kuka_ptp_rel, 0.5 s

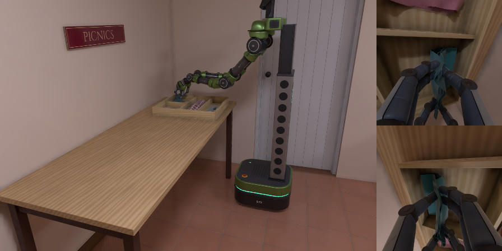R joints -13 35 62 -12 -37 -163, 801 -67 92, 35 7 -94, -94 -4 -35, 0, tips 0 -10 146, 12 7 148, -12 6 148. L joints -15 35 62 -17 -38 -157, 799 54 93, 36 -6 -93, 93 -1 36, 0, tips 0 6 146, 12 -7 148, -12 -7 148. Torso joints 638. Base. Camera -236 2348 726, 36 -87 -34, -93 -37 -3

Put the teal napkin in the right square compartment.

R: PTP_REL {A1 -0.38, A2 -0.89, A3 0.06, A4 0.78, A5 -2.74, A6 -0.11}
L: PTP_REL {A1 0.05, A2 -1.40, A3 0.90, A4 2.11, A5 -2.70, A6 -1.06}
